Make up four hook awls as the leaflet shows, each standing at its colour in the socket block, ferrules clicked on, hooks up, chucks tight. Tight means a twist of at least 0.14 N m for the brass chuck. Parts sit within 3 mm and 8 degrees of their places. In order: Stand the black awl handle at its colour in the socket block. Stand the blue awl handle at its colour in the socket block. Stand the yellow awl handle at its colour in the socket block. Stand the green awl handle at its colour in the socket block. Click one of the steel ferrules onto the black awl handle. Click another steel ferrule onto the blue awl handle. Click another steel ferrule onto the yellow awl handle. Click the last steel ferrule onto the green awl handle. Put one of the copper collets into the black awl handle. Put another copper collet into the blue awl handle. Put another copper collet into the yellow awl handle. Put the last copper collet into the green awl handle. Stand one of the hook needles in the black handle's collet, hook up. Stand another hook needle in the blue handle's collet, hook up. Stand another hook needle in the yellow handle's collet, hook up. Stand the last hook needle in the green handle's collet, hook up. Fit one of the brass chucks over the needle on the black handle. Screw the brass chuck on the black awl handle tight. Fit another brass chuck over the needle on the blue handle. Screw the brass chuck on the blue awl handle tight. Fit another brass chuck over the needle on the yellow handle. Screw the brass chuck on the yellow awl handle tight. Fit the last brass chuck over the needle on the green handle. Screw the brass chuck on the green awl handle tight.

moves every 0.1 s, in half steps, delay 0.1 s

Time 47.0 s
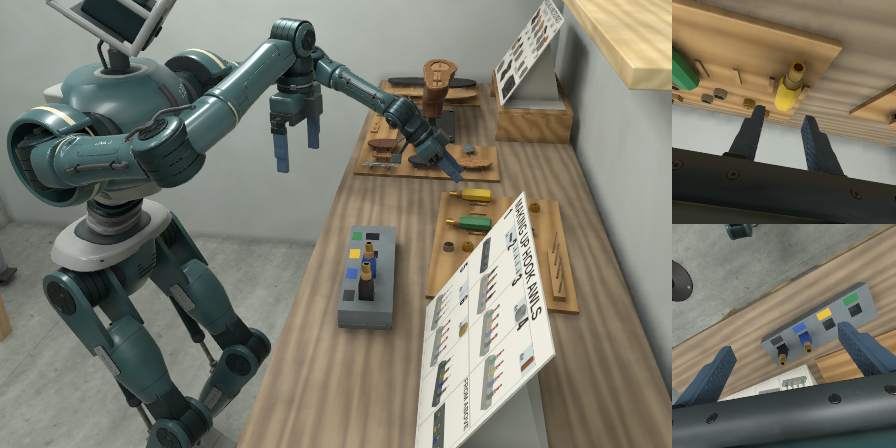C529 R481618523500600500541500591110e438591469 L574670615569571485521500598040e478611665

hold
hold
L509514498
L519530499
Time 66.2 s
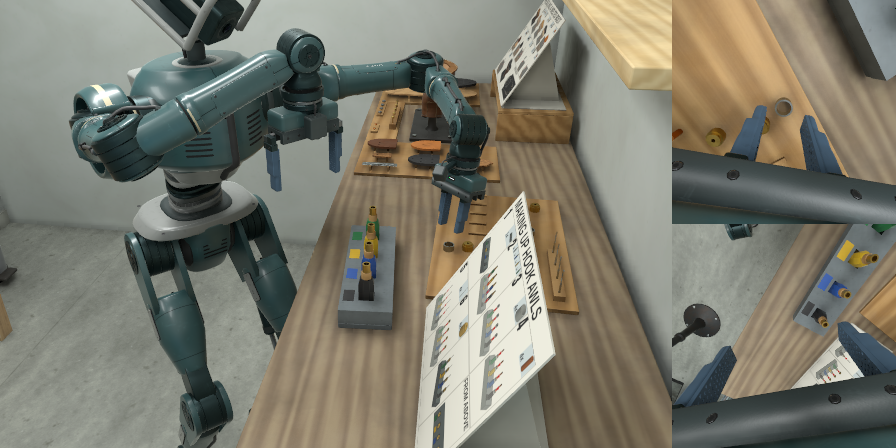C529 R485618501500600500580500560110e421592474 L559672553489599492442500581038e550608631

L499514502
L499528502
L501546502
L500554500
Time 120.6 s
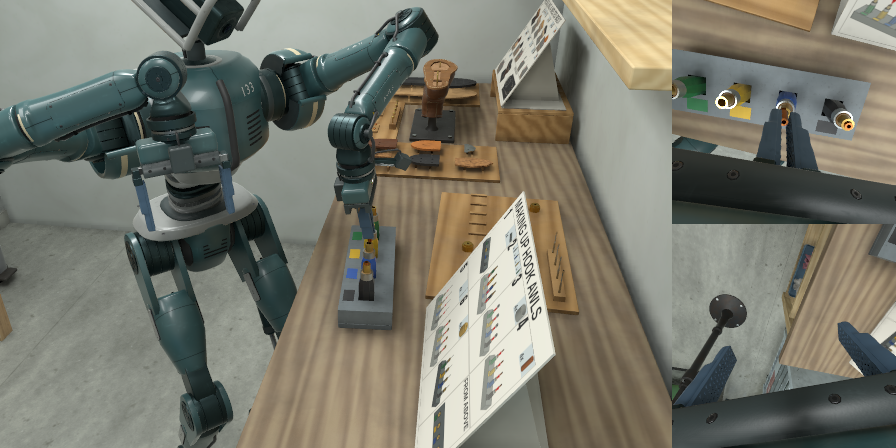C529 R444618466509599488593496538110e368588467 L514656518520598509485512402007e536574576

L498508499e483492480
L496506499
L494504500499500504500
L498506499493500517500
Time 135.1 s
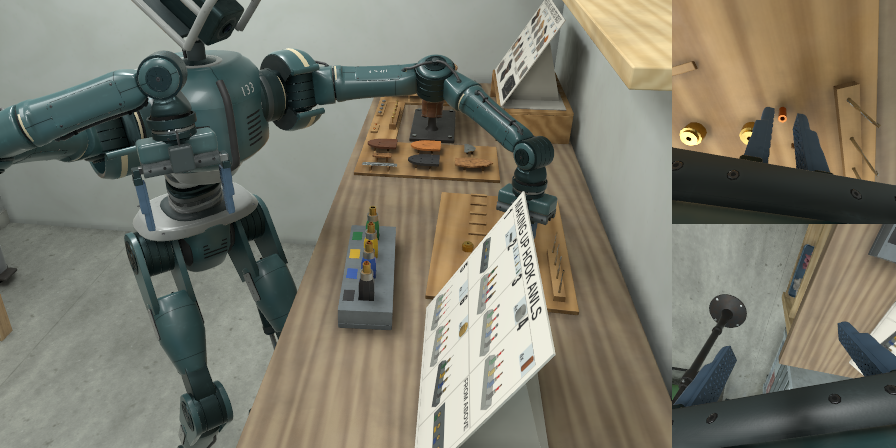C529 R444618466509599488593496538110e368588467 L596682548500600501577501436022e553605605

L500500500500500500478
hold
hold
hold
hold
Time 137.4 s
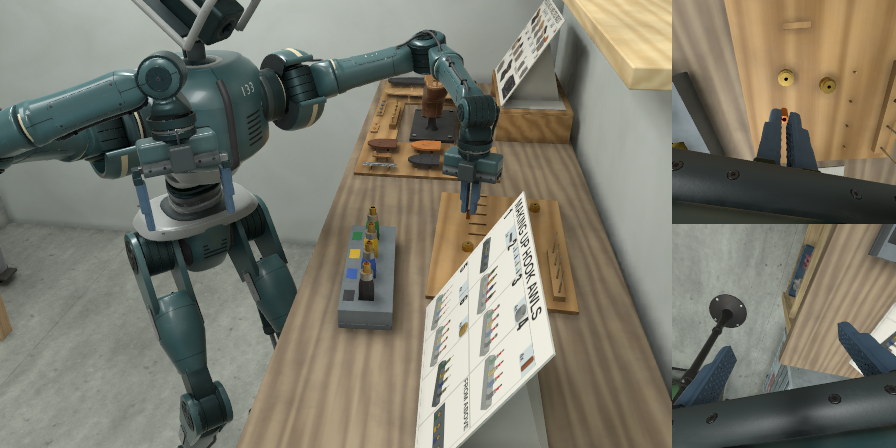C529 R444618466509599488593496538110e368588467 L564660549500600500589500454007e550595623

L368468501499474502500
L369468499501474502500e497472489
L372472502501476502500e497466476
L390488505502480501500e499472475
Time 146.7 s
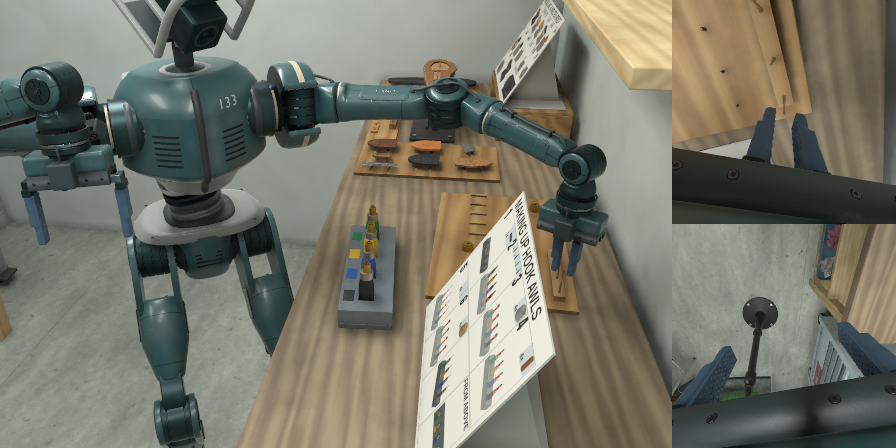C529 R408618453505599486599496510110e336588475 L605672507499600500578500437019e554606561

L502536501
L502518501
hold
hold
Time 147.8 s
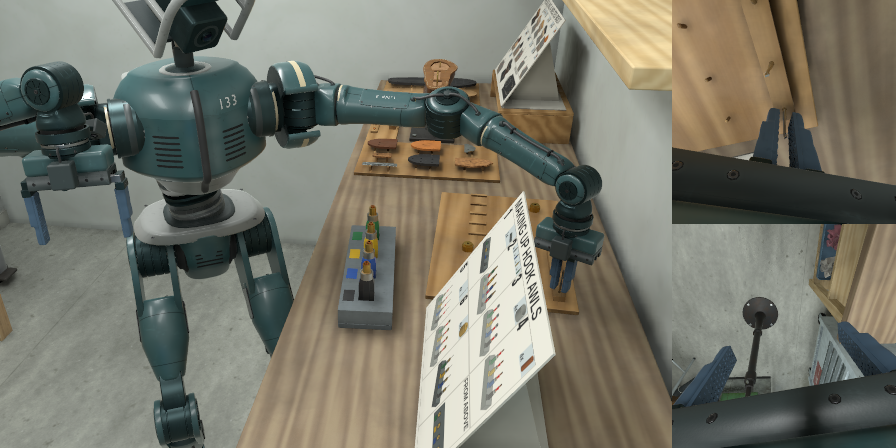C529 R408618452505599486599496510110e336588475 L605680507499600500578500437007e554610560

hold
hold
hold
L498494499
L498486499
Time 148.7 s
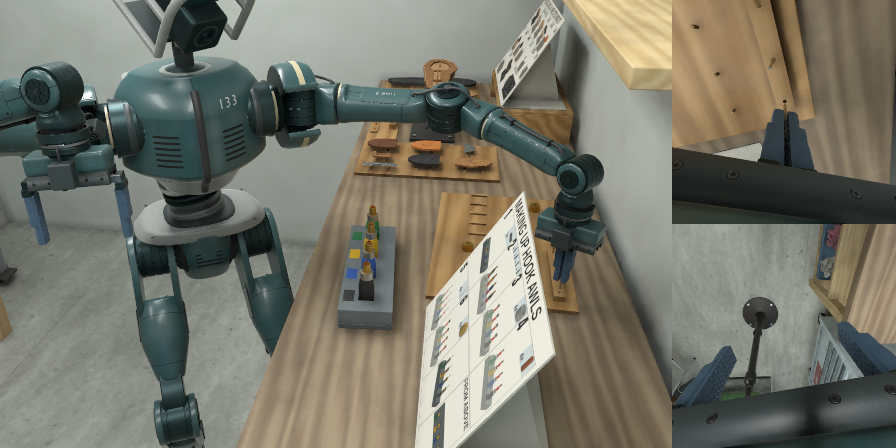C529 R408618452505599486599496510110e336588475 L605674507499600500577500437003e554608561

L501452502
L498446499
L492426500500496500500
L485404502500492500500
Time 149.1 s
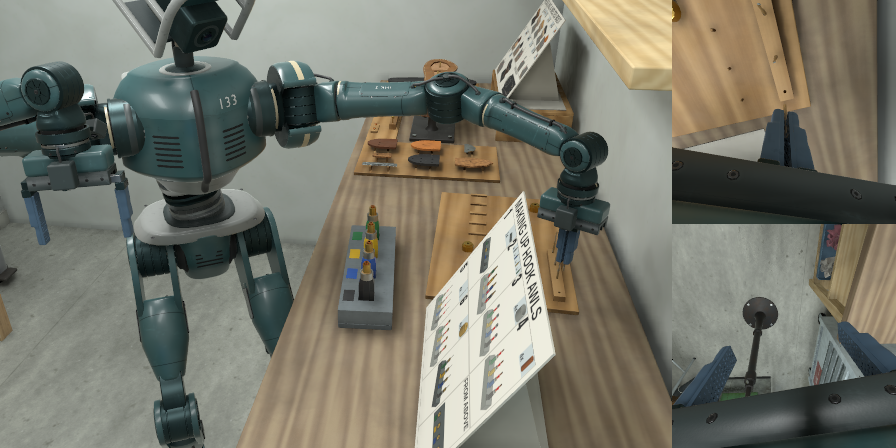C529 R408618452505599486599496510110e336588475 L605663507499600500578500437003e554603563

L477382501500488500500
L469372499502486501500e491448510
L456386493502484501500e489448509
L437410488502484501500
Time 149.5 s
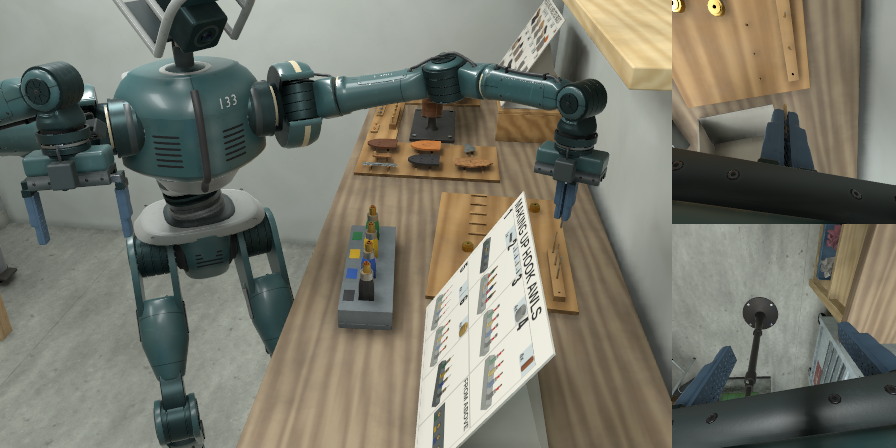C529 R408618453505599486599496510110e336588475 L599639507500600500583500444003e554594566

L408444487502484501500
L383470488499486502500
L370490487499486502500
L365498483499484502500e501498525
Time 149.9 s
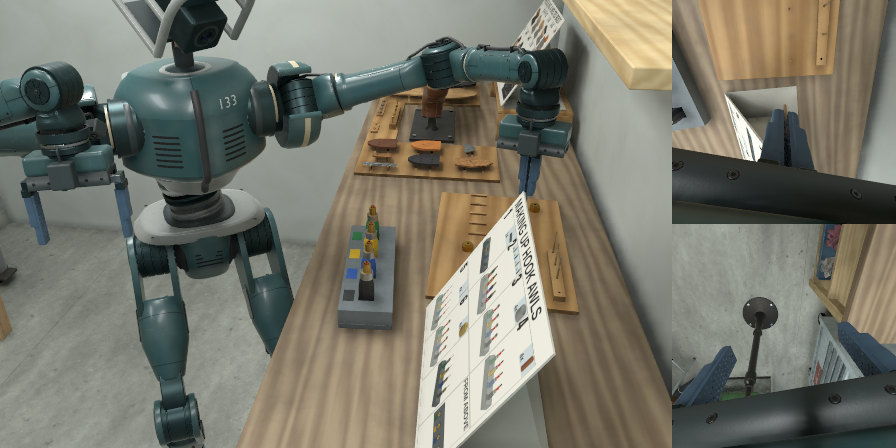C529 R408618453505599487599496510110e336588475 L579628505500600500589500454003e553589573

L361502482501484502500e499494512
L359504483501486502500e496488501
L359504483499486502500e495484490
L361502482499486502500e492478479
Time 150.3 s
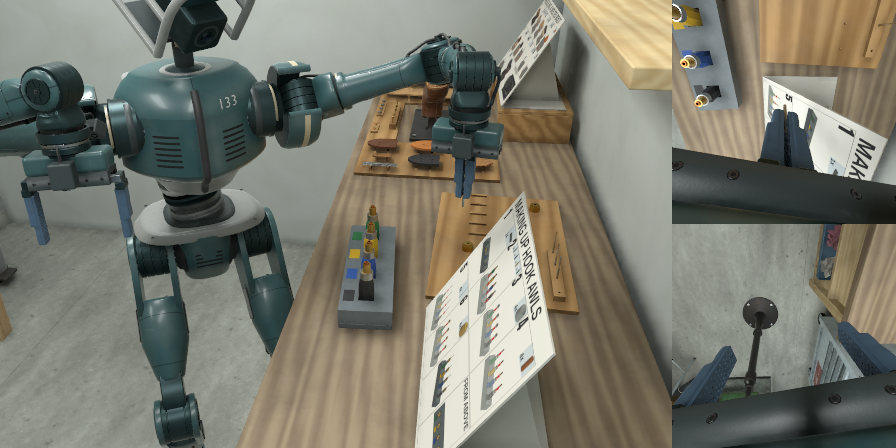C529 R408618453505599487599496510110e336588475 L550628502501600500593499464003e553588576

L366506481499484504500e489474466
L371516479499484504500e486474456
L392546485501486502500e489486459
L417574492501486502500e496502465
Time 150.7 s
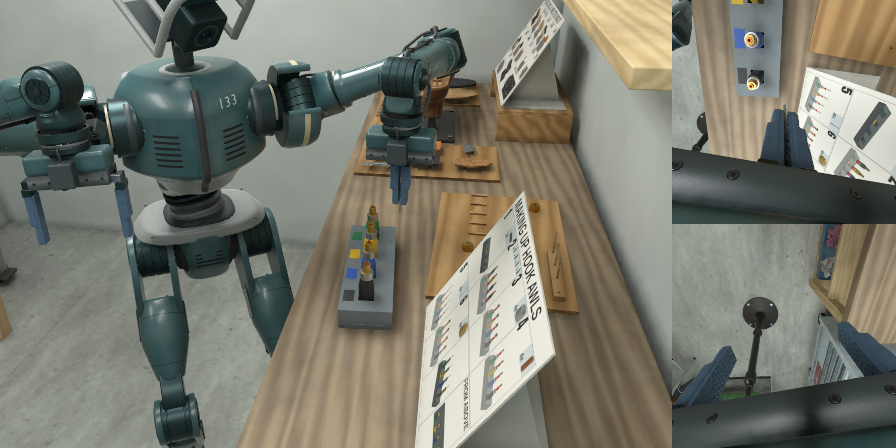C529 R408618453505599486599496510110e336588475 L523630499501600500597499475003e551582570

L443590494499488502500e500514471
L461588493499490504500e502520471
L479568494499494502500e502518480
L491540495e501510488
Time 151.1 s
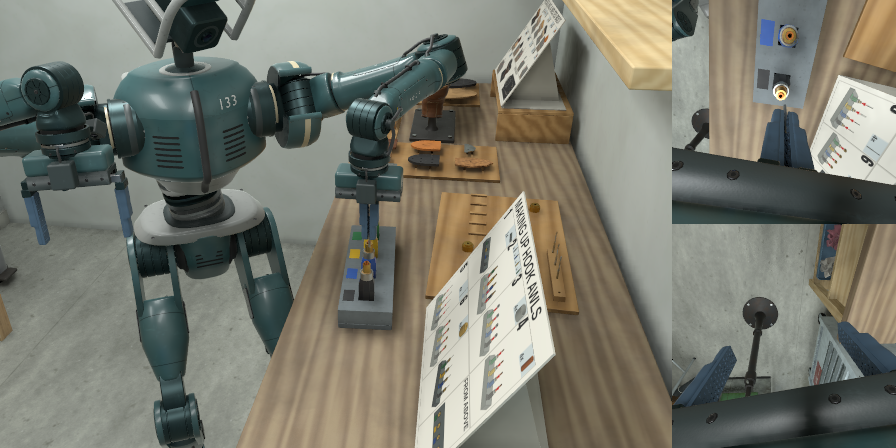C529 R408618452505599486599496510110e336588475 L512647498500600500599501483003e550584563

L496518499
L500506500
hold
hold
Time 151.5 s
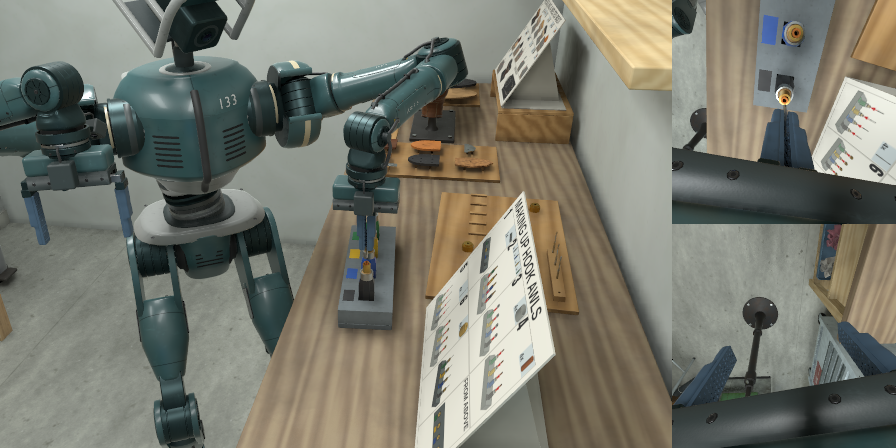C529 R408618453505599486599496510110e336588475 L512651498500600500599500483003e550585561

L500504500
L498508501
L497510503
L497508503
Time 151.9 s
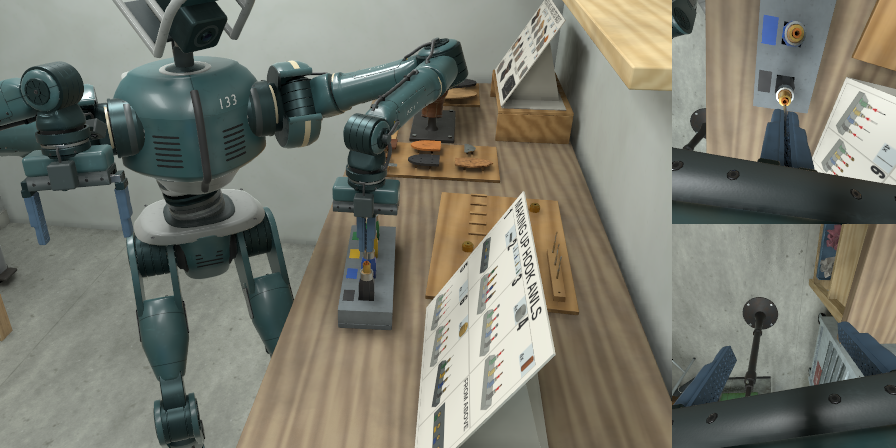C529 R408618452505599486599496510110e336588475 L511652498500600500599500483003e550586561

L499510502500498500500
L500514500
hold
hold
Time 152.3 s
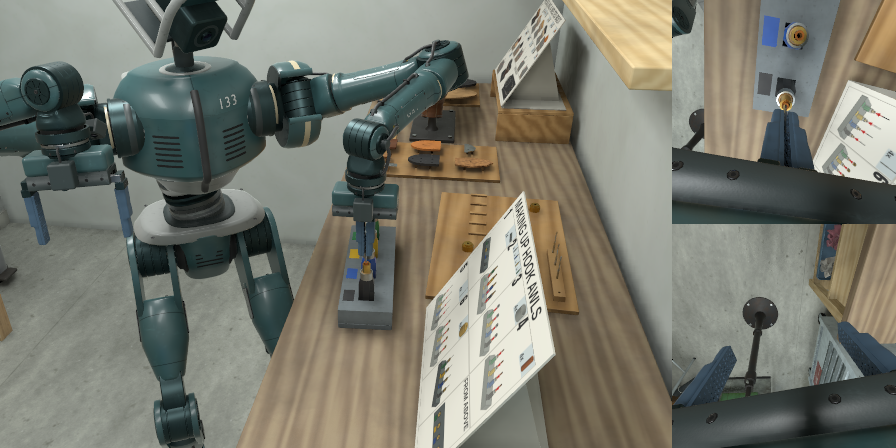C529 R408618452505599486599496510110e336588475 L511654498500600500599500484003e551587561

hold
L500502500
L500508500
L500512500
L500512500
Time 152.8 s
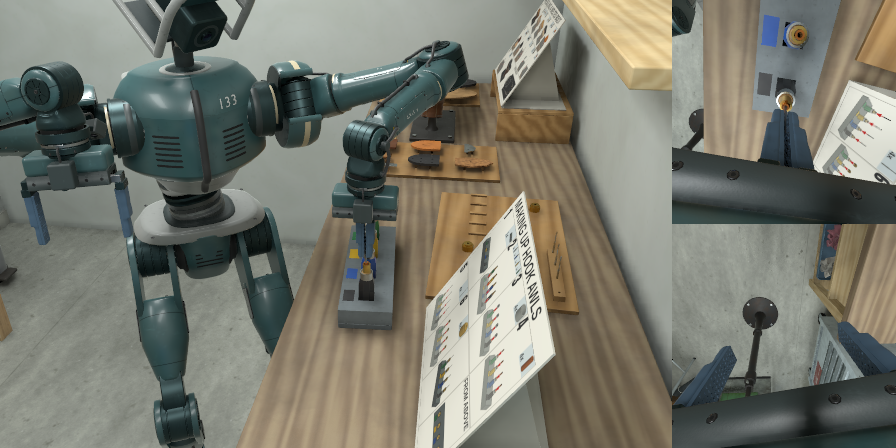C529 R408618452505599486599496510110e336588475 L511655498500600500599500484003e551587561

L500510500
L500510500
L501510498
hold
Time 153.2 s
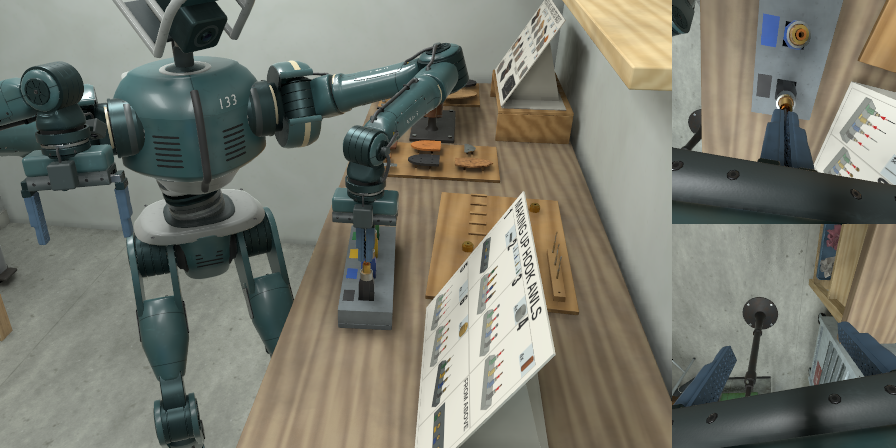C529 R408618452505599486599496510110e336588475 L511657498500600500599500484003e551588560

hold
hold
L500500500500500500519
hold
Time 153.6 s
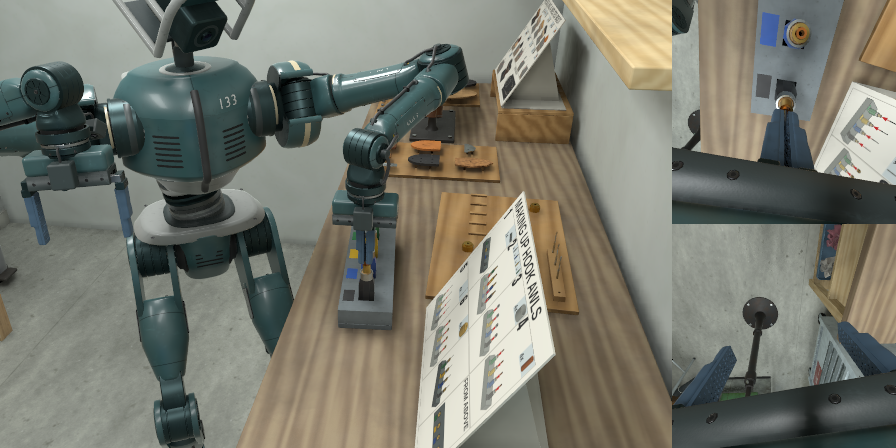C529 R408618453505599486599496510110e336588475 L511658498500600500599500484003e551588560

hold
hold
hold
hold
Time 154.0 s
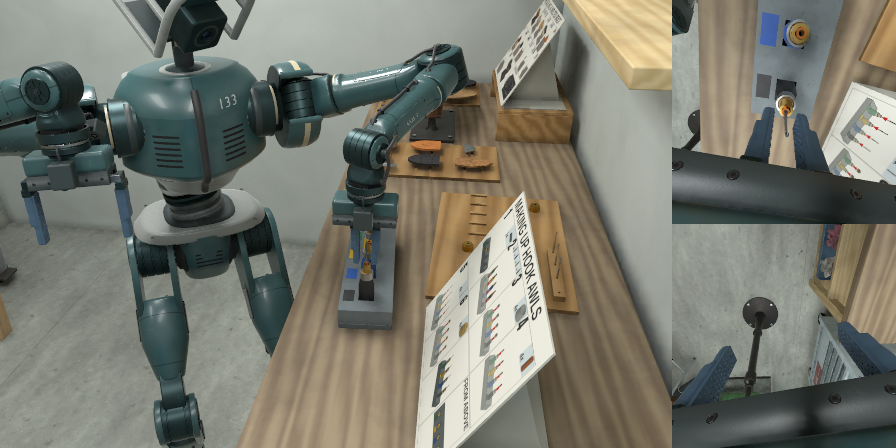C529 R408618452505599486599496510110e336588475 L511658498500600500599500484022e551588560

L500490500
L500476500
L500458500
L500444500e495478511
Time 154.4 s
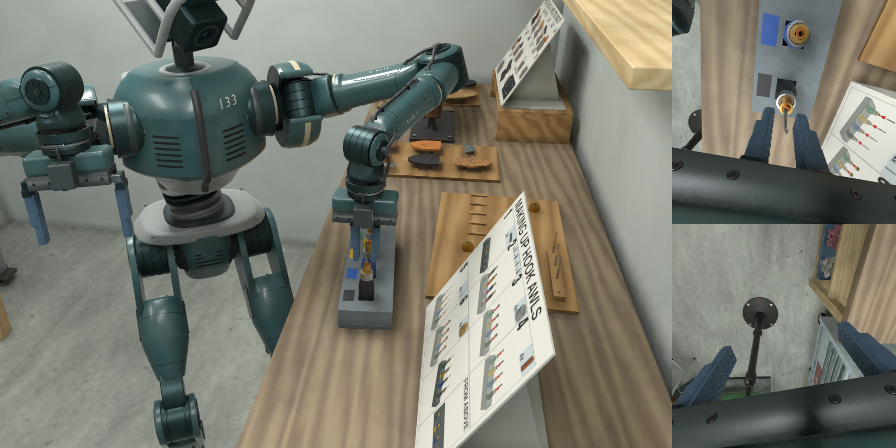C529 R408618452505599486599496510110e336588475 L511656498500600500599500484022e551588561

L504440501e494476513
L512440503500500500503e497480518
L538454511500494500500
L570470518500490500496
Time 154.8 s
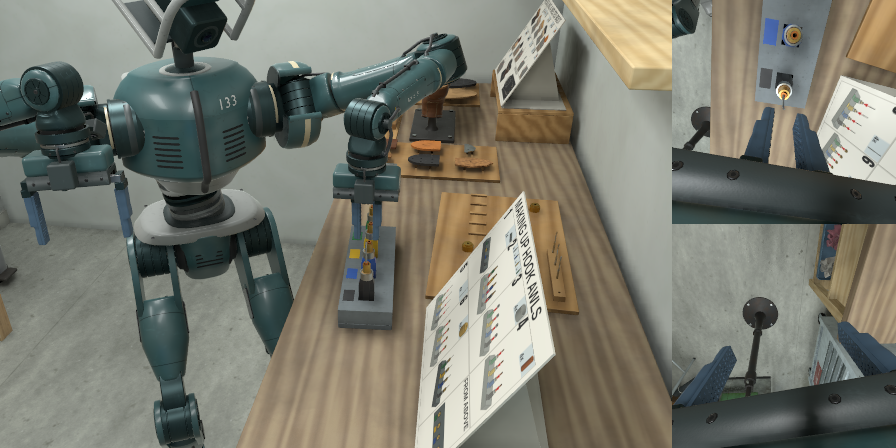C529 R408618452505599486599496510110e336588475 L512644498500600500599500484024e550583563

L605486525502486501500
L628496527502482501500
L637504530500480500500e513532562
L634506533500480500500
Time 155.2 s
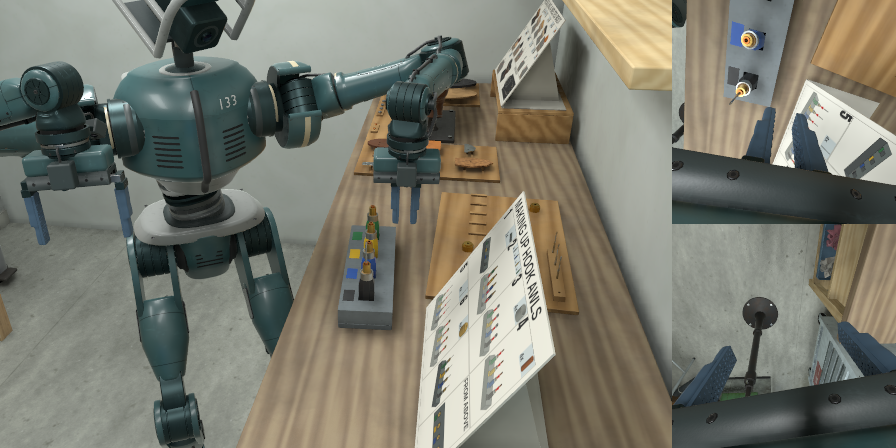C529 R408618452505599486599496510110e336588475 L532640502499600500600501494020e553589574

L636502534501480498500
L638502534501480498500
L638502534501480498500
L636506534501482498500e501504504
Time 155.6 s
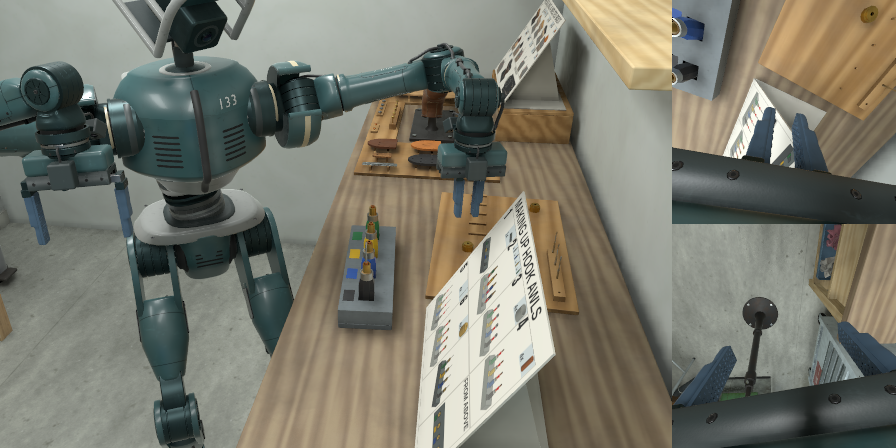C529 R408618452505599486599496510110e336588475 L561640509499600499600502508020e555595583

L632518533501482498500e500498492
L628532532501480498500
L617560528501480498500
L605584525501482498500
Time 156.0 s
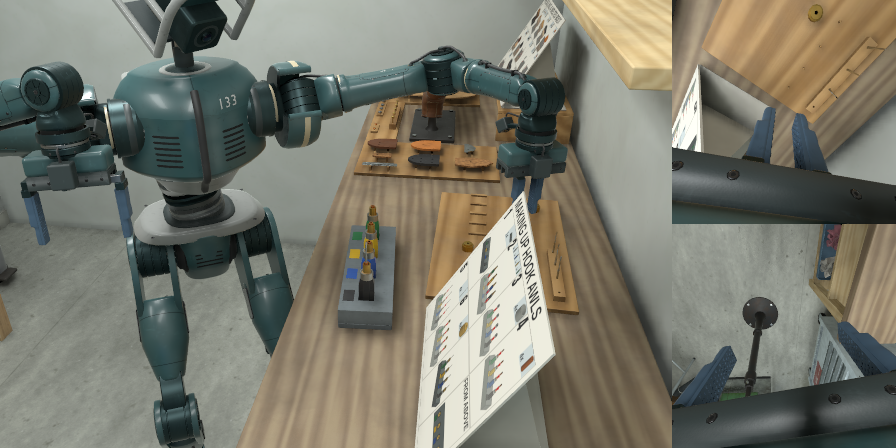C529 R408618453505599486599496510110e336588475 L588644515498600500598502522020e555596582

L584592519501484496500
L563586512501486496500
L539564503
L518540497499496498500
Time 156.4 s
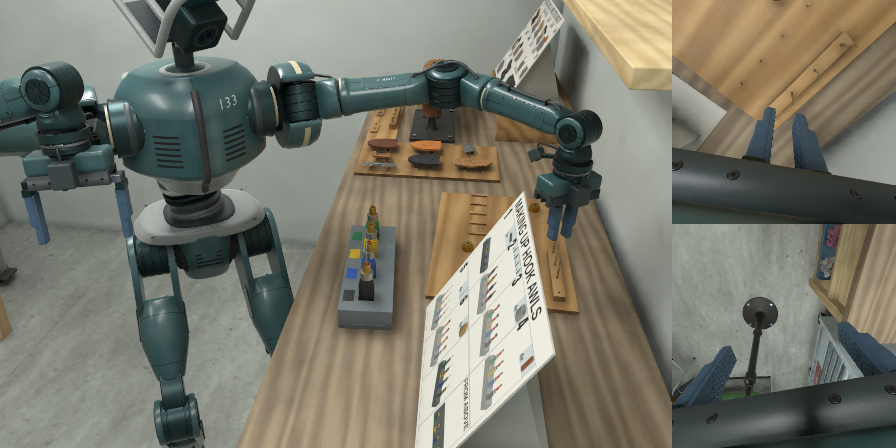C529 R408618452505599486599496510110e336588475 L606661520499600500594501533020e556601574

L504516495
L501506498
hold
hold
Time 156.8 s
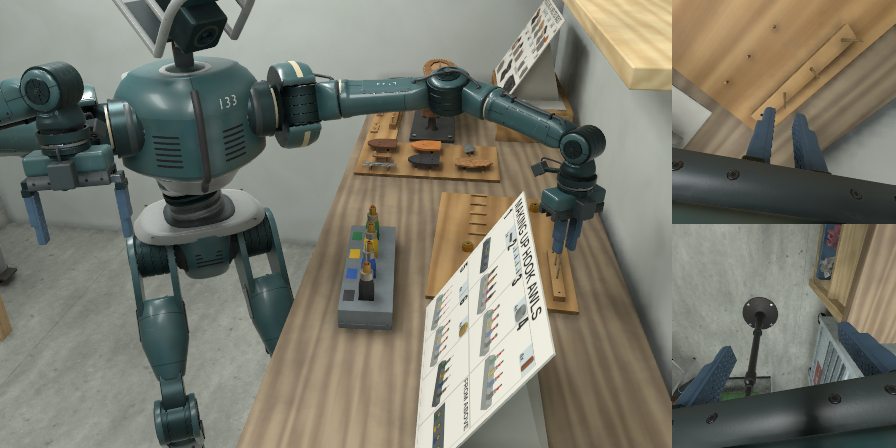C529 R408618453505599486599496510110e336588475 L609666519499600499594501535020e556603572

L501514498
L498530499
L498548499
L498558499
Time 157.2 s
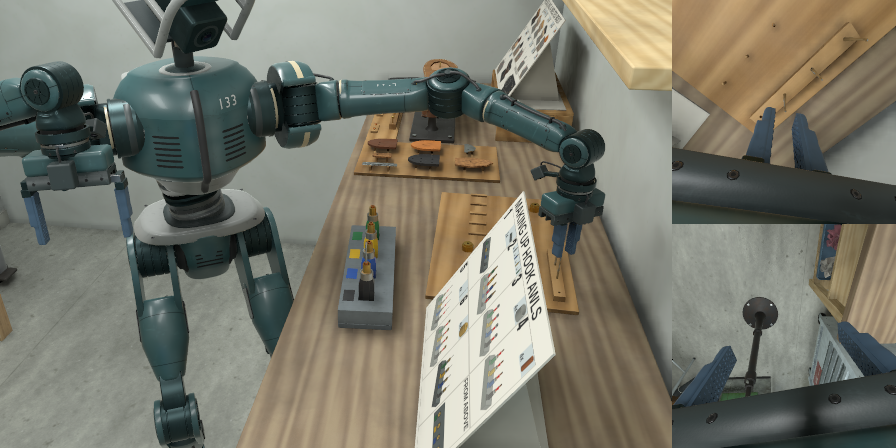C529 R408618452505599486599496510110e336588475 L608669519500600500594501535020e556604572

L498552499
L500536500
L502516501
hold
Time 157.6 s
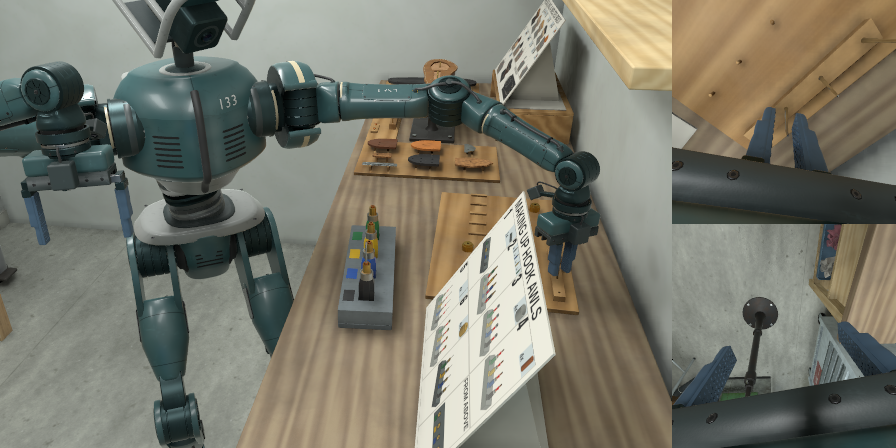C529 R408618452505599486599496510110e336588475 L608680519499600500594501535020e556608571

L500500500
L500500500500500500480
hold
hold
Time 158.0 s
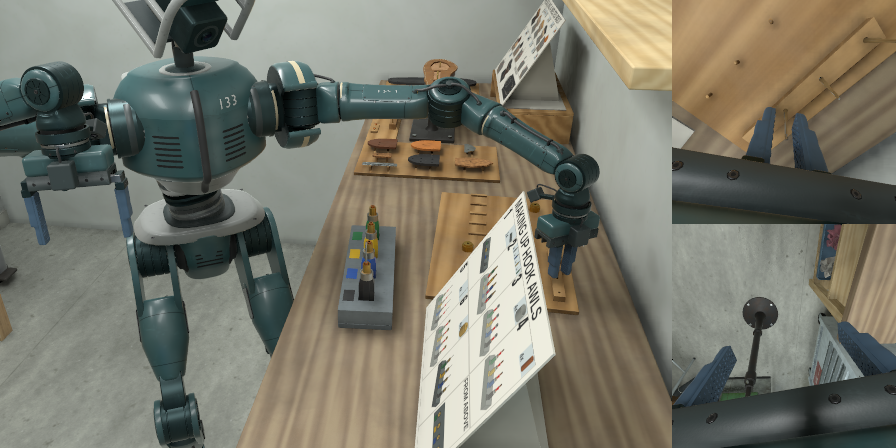C529 R408618452505599486599496510110e336588475 L608680519500600499594501535017e556608570

hold
hold
hold
L498492499
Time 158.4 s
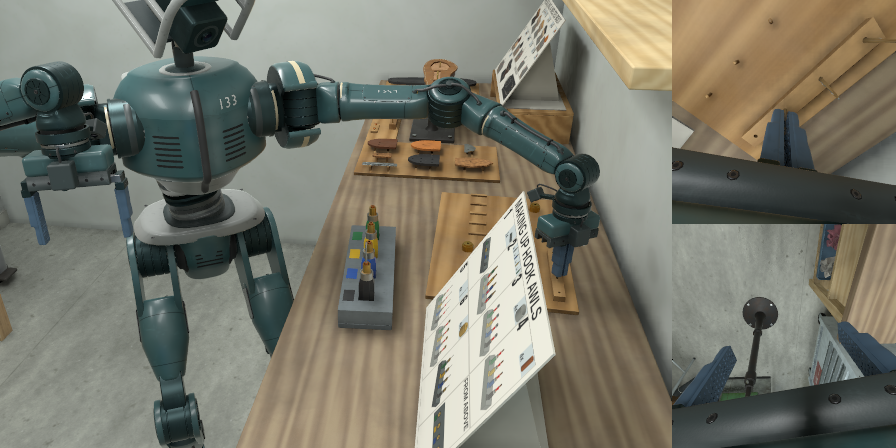C529 R408618452505599486599496510110e336588475 L608680519500600500594501535003e556608570

L498484499
L500470500
L500458500
L500452500
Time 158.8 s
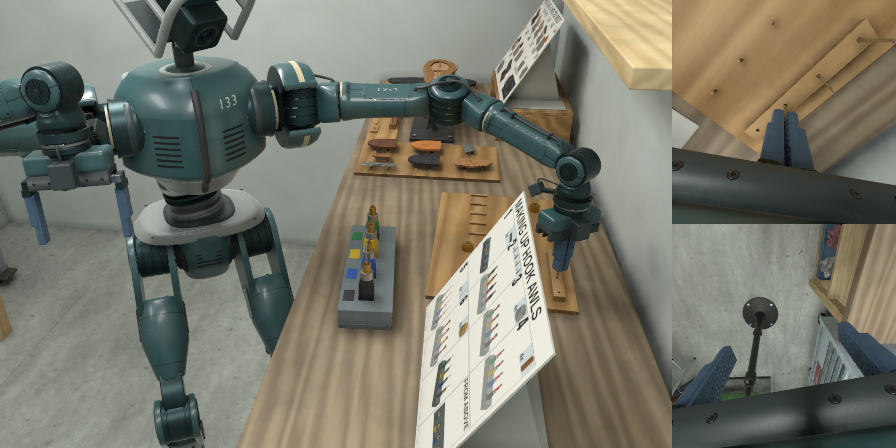C529 R408618452505599486599496510110e336588475 L608676519499600499594501535003e556607571

L498452501
L490454499500502500500
L478458498500504500500
L445462496502510501500e498480543
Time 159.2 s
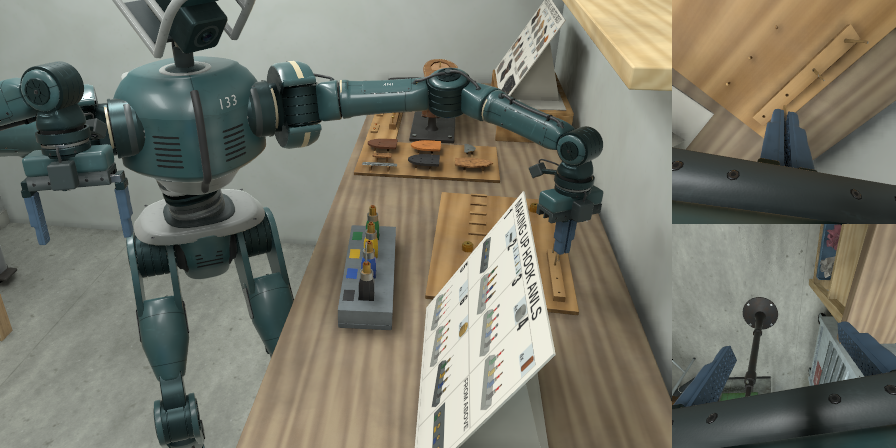C529 R408618452505599486599496510110e336588475 L607666519500600499594501534003e556604574

L409466496502514501500
L383472495500518500500
L368476495499520502500
L362474495499522502500
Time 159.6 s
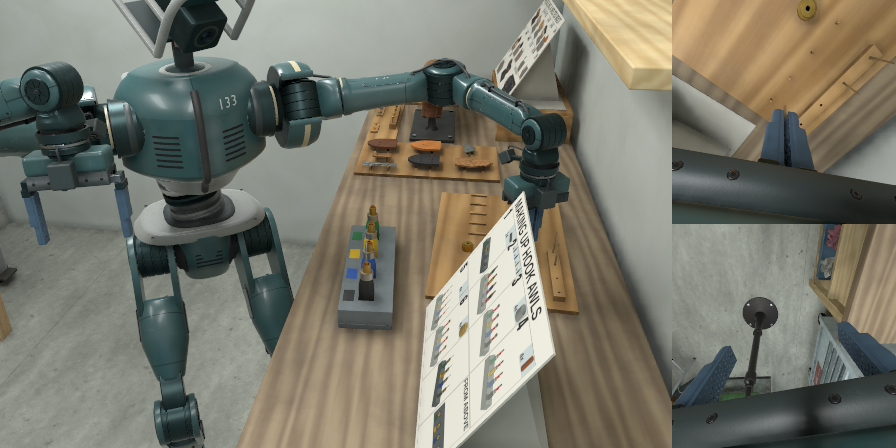C529 R408618453505599487599496510110e336588475 L587659518501600500597499524003e556602585

L360470494501522502500
L361468490501522502500
L361470490501522502500e499486498
L361474490501522502500
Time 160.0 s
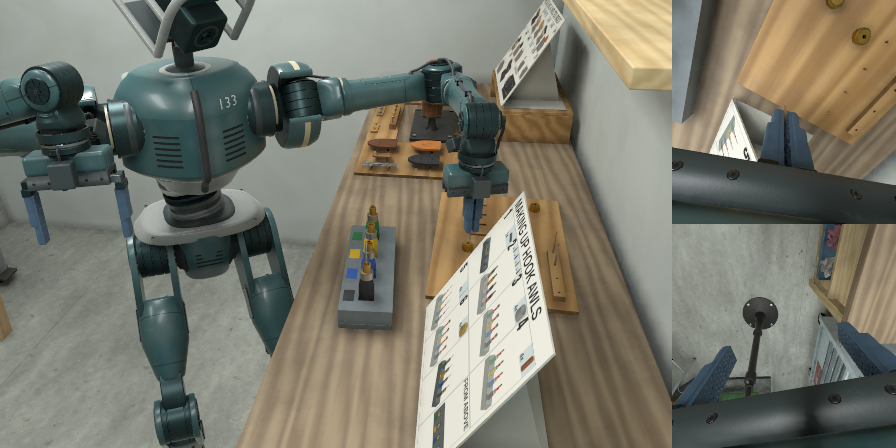C529 R408618453505599487599496510110e336588475 L559653517500600500600500508003e556604592

L361474492499520502500
L361478492501522502500
L364480493501522502500
L381494494501520502500e498462449
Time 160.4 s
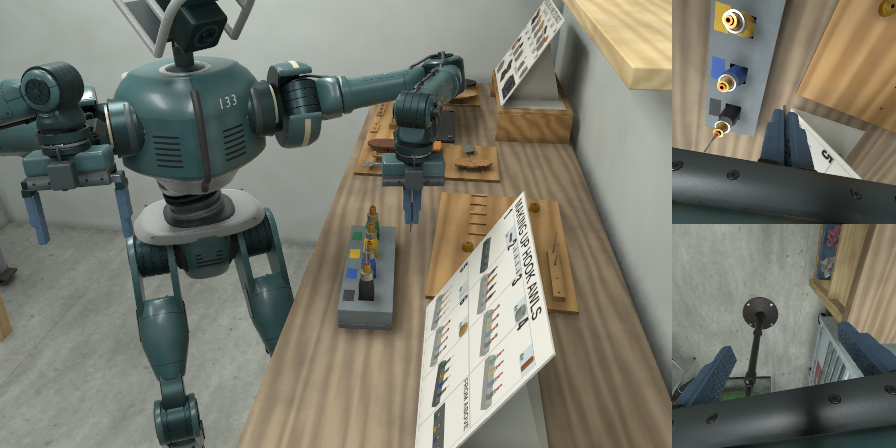C529 R408618453505599486599496510110e336588475 L530648517501600500600499493003e556599588

L407508496499514504500e495472455
L445520496499510504500e496486470
L475522499
L494514500
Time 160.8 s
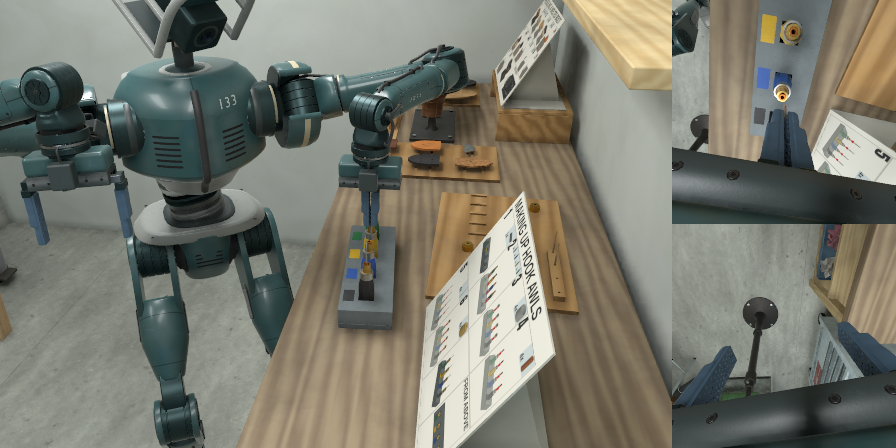C529 R408618452505599487599496510110e336588475 L514649516500600500599500483003e555594579

L498506499
hold
hold
L501502502
L500506506
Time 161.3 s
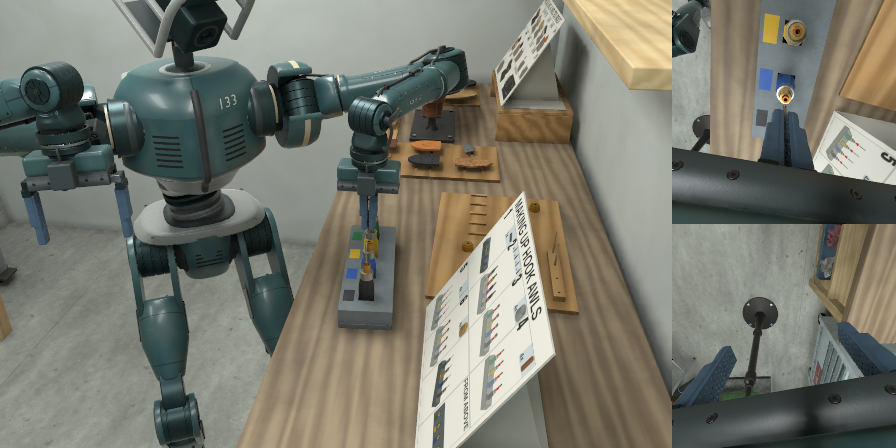C529 R408618452505599486599496510110e336588475 L513651516499600500599501483003e555594579

L500510506
L499510504
L500512500
L501512498
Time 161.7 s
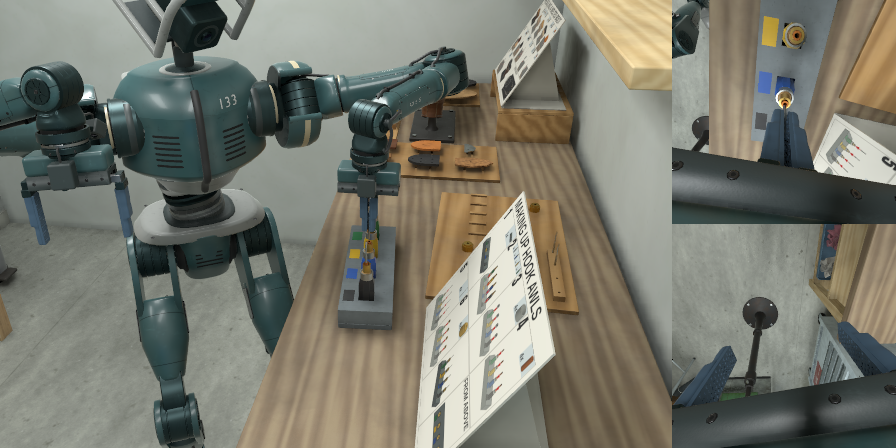C529 R408618453505599486599496510110e336588475 L513652517499600500599501483003e555595580

L501508498
hold
hold
L500502500
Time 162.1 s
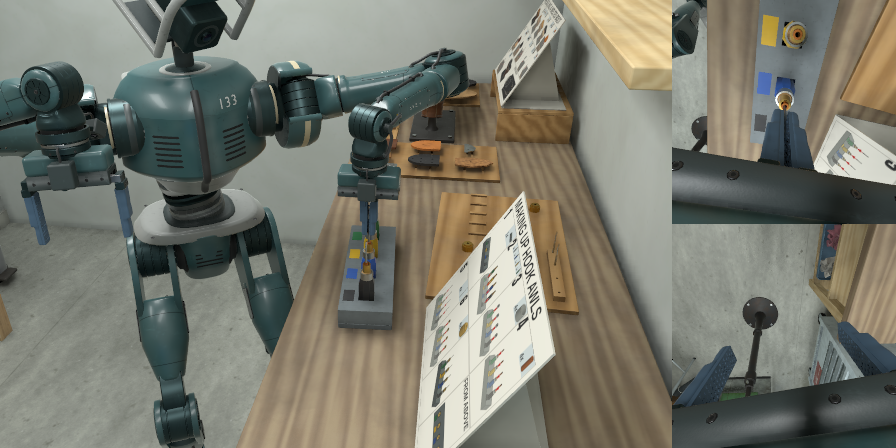C529 R408618452505599486599496510110e336588475 L513654517499600500599501483003e555595579

L500506500
L499510502
L499512502
L499512502
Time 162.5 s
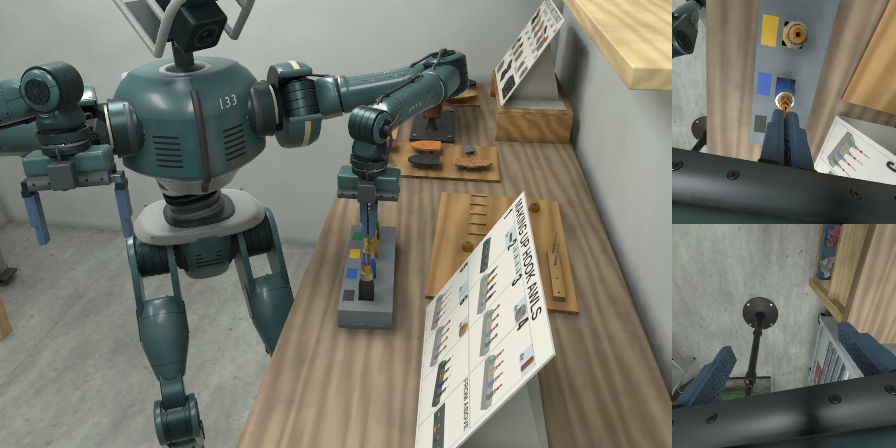C529 R408618452505599486599496510110e336588475 L513655517499600500599501483003e555596579

L500512500
L500512500
L500510500
hold
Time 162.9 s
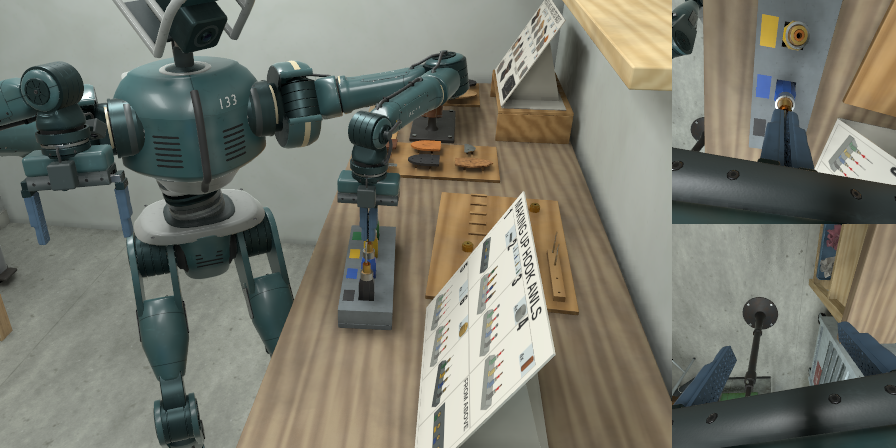C529 R408618452505599486599496510110e336588475 L513658517499600500599501483003e556597579

hold
hold
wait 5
L500502500501500498519
hold
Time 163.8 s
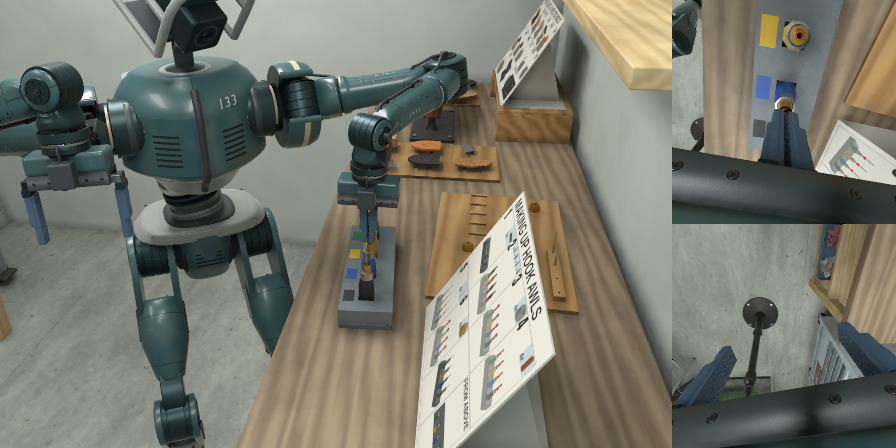C529 R408618452505599486599496510110e336588475 L513658517499600500599501483003e556597579

hold
hold
hold
hold
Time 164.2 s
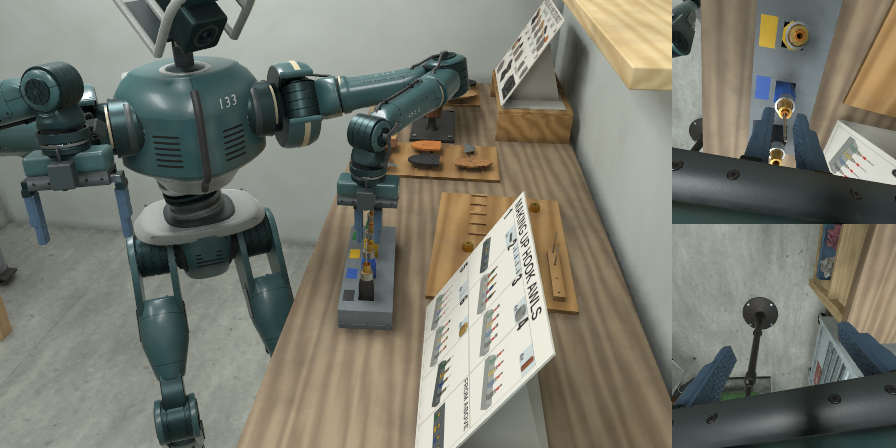C529 R408618453505599486599496510110e336588475 L513659517500600500599500483022e556597579

L498490499
L498480501
L498464501
L499450502
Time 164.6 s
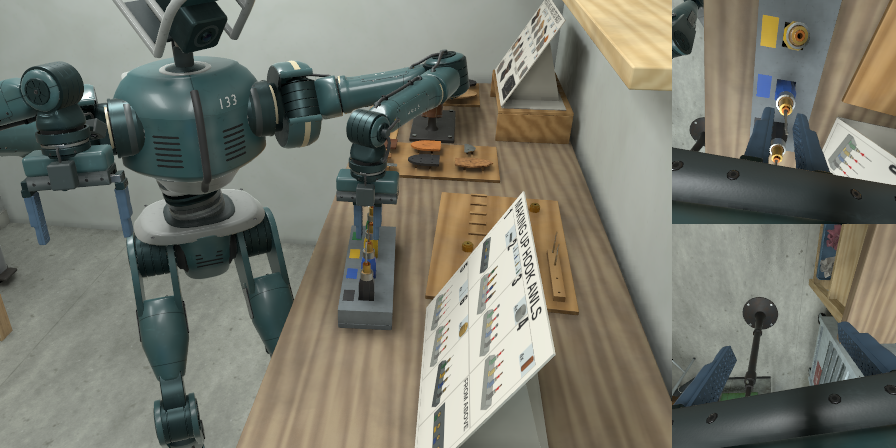C529 R408618452505599486599496510110e336588475 L513656517500600500599500483022e555596579

L502442501
L510444501502500501503
L532460503
L560480509500500500497
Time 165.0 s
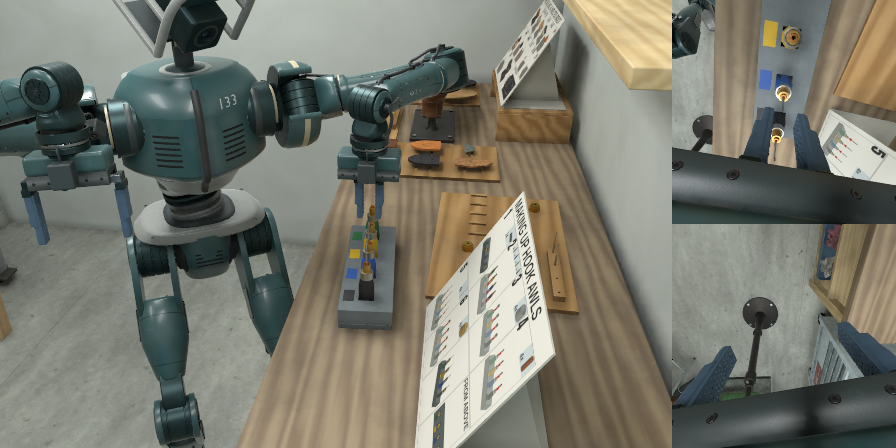C529 R408618452505599486599496510110e336588475 L514644518500600500599500483025e555594580

L591500518
L611512526
L623522530
L628530527
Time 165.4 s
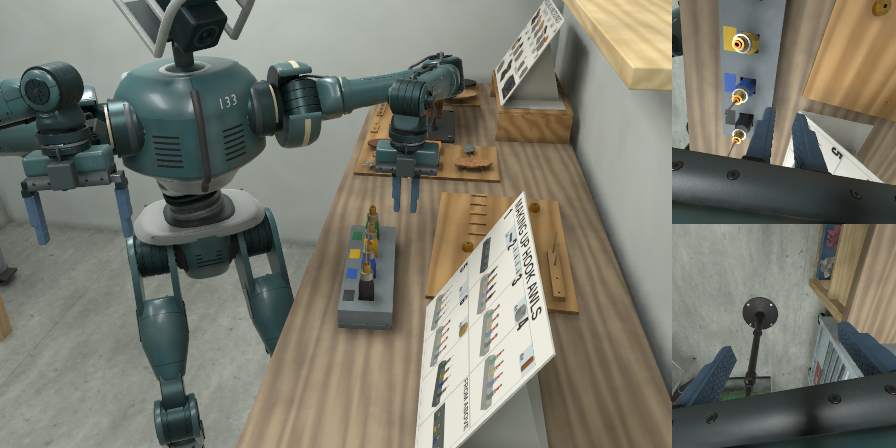C529 R408618453505599486599496510110e336588475 L534644521499600500599501483020e555600590

L631532522
L633532516
L633530516
L633530516
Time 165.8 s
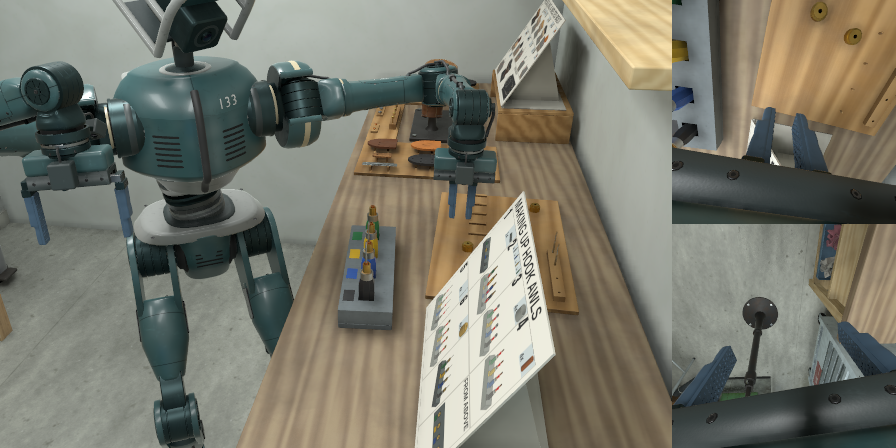C529 R408618453505599486599496510110e336588475 L561651525499600500599501483020e554607599

L635530517501500498500
L633530514e505482468
L632530518e507480461
L627528521e508480450
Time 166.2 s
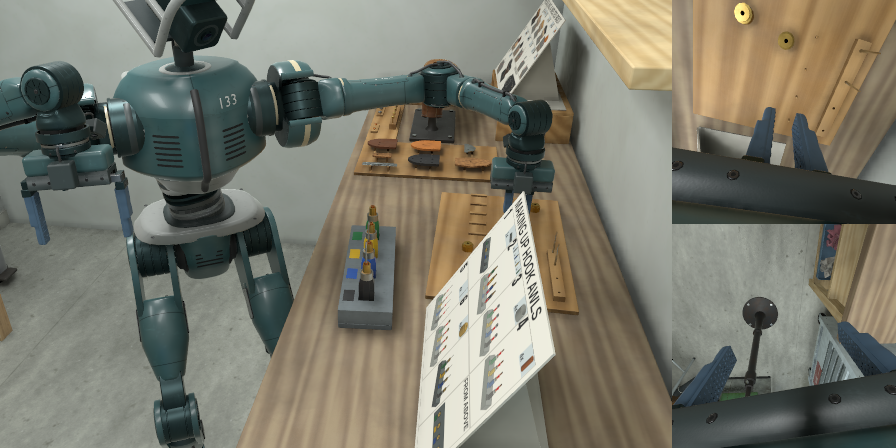C529 R408618453505599486599496510110e336588475 L589657528498600501599502483020e555606596

L605532518
L580534511
L547534503
L521526498
